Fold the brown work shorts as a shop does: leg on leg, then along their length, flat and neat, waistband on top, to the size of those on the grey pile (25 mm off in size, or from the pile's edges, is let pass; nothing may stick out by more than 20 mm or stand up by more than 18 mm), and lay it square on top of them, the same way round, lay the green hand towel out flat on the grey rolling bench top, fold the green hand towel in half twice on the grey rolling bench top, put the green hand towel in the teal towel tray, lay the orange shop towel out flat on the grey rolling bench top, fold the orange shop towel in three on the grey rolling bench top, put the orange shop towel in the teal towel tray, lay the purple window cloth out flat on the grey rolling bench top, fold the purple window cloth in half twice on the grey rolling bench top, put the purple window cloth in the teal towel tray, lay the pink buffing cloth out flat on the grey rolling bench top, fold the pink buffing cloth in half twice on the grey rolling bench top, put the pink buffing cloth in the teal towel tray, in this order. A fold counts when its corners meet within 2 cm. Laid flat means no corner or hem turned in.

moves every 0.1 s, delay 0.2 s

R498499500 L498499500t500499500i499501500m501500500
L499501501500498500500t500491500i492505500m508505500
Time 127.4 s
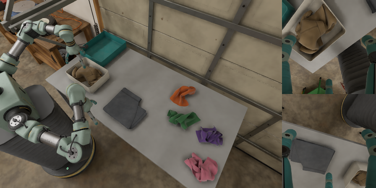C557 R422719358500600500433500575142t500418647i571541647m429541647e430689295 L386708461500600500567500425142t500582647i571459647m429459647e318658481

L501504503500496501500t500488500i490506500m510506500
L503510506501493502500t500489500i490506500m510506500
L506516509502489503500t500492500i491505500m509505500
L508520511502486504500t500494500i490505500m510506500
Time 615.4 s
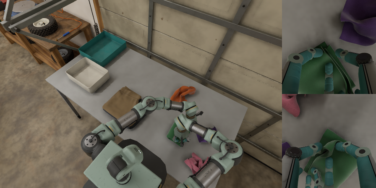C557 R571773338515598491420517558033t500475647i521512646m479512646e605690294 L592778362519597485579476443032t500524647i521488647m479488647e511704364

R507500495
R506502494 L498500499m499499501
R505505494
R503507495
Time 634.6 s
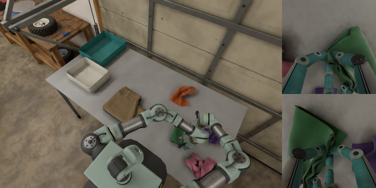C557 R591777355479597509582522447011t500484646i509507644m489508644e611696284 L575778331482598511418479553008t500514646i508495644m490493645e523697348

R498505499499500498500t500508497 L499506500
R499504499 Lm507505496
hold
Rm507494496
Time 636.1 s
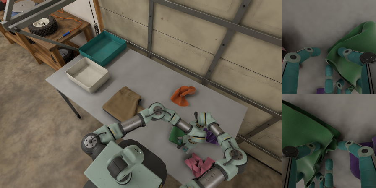C557 R592780355488599503583512446047t500468646i527516647m473516647e609695288 L577780330490599506416488553047t500533646i526484647m473484647e521700352

R501499499498500497500t500504500i495497499m505497499 L501499499498500497500t500501500
Rt500510498i490494497m509495497 Lt500498500
Rt500504500i501501500m499501500 Lt500497501
Ri499499500m502499500 Lt500496500
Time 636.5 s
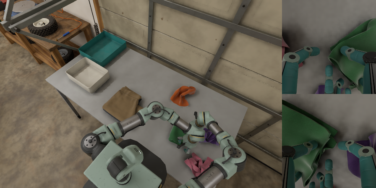C557 R593780354491600501584508446045t500466646i525514646m475514646e608694289 L578780329494600504416493554050t500537646i527485647m473485647e520700353

R499499499t500502500i496498499m505497499 Lt500496500
Lt500496500
Rt500502500i496498500m504498500 Lt500496500
Ri499500501m500500501
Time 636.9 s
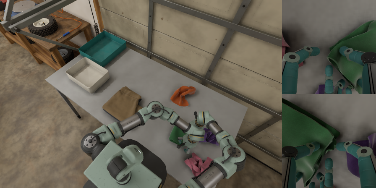C557 R594780354492600501584507446035t500470646i520512645m480512645e608694289 L578780329494600503416493554048t500533647i527485647m473485647e520700353

Ri501500501 Lt500497500
hold
Lt500502500i503498500m497498500
R500498499t500499501i503502501m497502501 L499497499t500503500
R501495499499500499500t500496501i508505501m492505501 L500494499t500504500
R503491500499500498500t500495501i510506501m490506501 L500490499499500498500t500504500
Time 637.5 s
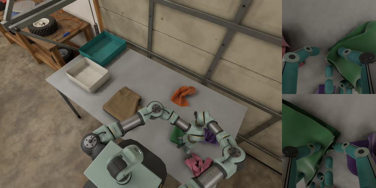C557 R594780354492600501584507446033t500471646i519511645m481511646e608694289 L578780329494600503416493554049t500531647i529483647m471484647e520700353

R503487501499500497500t500496500i509505500m491505500 L500487499
R502484502499500497500t500497500i505503500m495503500 L499485499499500497500
R501482503499500497500 L499483499499500498500
R499482505499500497500 L497483501498500497500
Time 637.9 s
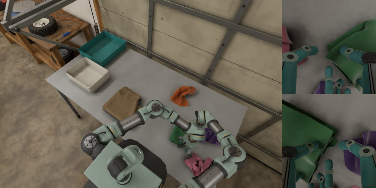C557 R595776355494600500584505445052t500466647i529517646m471517646e608691290 L579776329496600503416496554054t500535647i530483647m470483647e519698355

R496483507500500497500 L495483504t500499500
R494486509500500497500 L493486508499500498500
R492489508500500497500 L492488509
R493492506 L493491508499500499500
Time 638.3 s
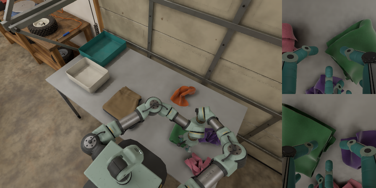C557 R595771356497600499584502445053t500465647i530517646m470517646e606688291 L578771330499600501416499554053t500535647i530483647m470483647e517695357

R493494504 L495493505499500499500
R495496502501500499500 L497495502
hold
hold
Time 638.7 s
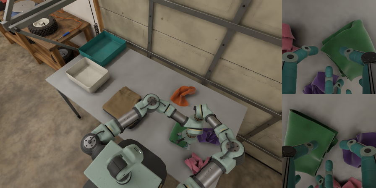C557 R593769359500600499584500445053t500465647i530517646m470517646e604685294 L577768332500600500416500554053t500534647i530483647m470483647e514693361

hold
hold
R500499500502500501500 L497499502t500495500i493504500m505503500
R502499501505500502500 L495500503i491505500
R505499502508500504500 L493500506t500495500i496503500
